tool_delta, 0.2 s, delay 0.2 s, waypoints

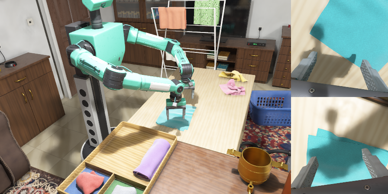R 129 816 1132, 0 100 0, -100 0 0, 83. L 222 816 1360, 0 100 0, -100 0 0, 82. Base. Camera 1668, -3 51 86, 100 7 0

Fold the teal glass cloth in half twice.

R502487493500500481495 L510485494500500481495 B500500500
